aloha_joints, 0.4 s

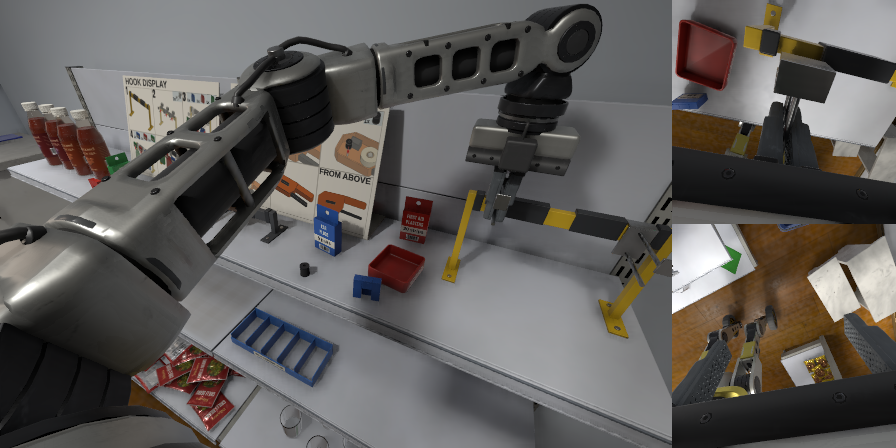R joints 134 67 -105 93 -71 115 -152, 389 -384 244, 0 0 -100, 0 -100 0, 110. L joints 108 20 -93 64 104 -100 58, 537 118 171, 1 0 -100, 22 -98 0, 4. Torso joints 482. Base. Head 41 32. Camera 108 58 377, 64 55 -53, 65 -76 0
[1.889, 0.348, -1.628, 1.125, 1.812, -1.742, 1.007, 0.04, 2.344, 1.162, -1.837, 1.615, -1.239, 2.001, -2.657, 1.00, 0.482, 0.000, 0.000, 0.000, 0.707, 0.560]

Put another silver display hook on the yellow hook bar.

[1.881, 0.348, -1.630, 1.122, 1.804, -1.733, 1.001, 0.00, 2.344, 1.163, -1.837, 1.615, -1.239, 2.001, -2.657, 1.00, 0.482, 0.000, 0.000, 0.000, 0.706, 0.560]
